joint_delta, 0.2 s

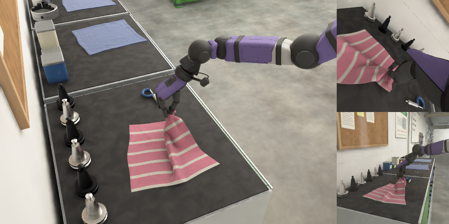R joints 52 38 49 -46 -51 -2, 506 -396 1051, 0 1 -100, 100 -7 0, 0, tips 19 48 121, 24 60 122, 4 48 123, -13 49 120, -27 51 106. Torso joints 534. Base. Camera 809 362 1738, -28 -71 -64, -92 38 -1

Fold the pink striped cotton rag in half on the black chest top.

R457525436655537476501t504537470i496476490m502487492r500501500l500500500 B500500500
